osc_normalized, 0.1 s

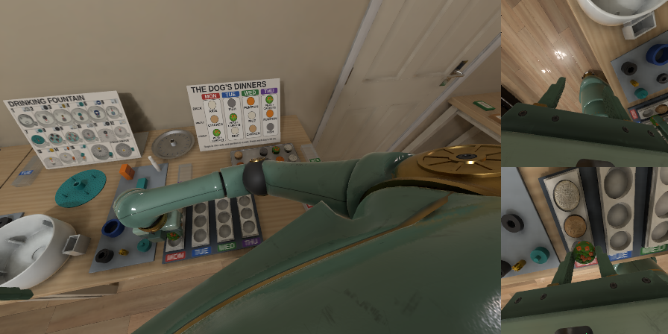R 357 93 75, -1 0 -100, -39 -92 0, 39. L 349 433 160, 0 0 -100, 40 -91 0, 69. Base. Camera 94 -39 638, 50 -32 -80, -54 -84 0

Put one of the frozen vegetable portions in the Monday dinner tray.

[-0.002, 0.012, -0.016, 0.000, 0.000, 0.000, 0.37, 0.000, 0.000, 0.000, 0.000, 0.000, 0.000, -0.25, 0.000, 0.000, 0.000]
